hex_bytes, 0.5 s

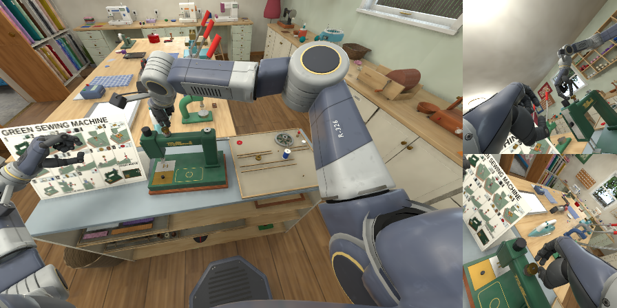R -232 350 425, -1 100 1, -61 -1 79, 6, tips 7 44 119, 22 66 126, 6 63 125, -10 41 61, -22 40 56. L -451 352 320, 68 41 61, -29 91 -29, 12, tips 17 -28 106, 17 -66 108, 6 -43 74, -10 -40 66, -21 -39 59. Base. Head -11 50. Camera 625, 0 77 64, 100 0 0

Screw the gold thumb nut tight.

8088058028008008008D382F7D87FB8097F87F27FD83180080180081B7FC7FF80E7FA8067FB800800800E088008008008008008008008008008008008008008008007FF802804800800
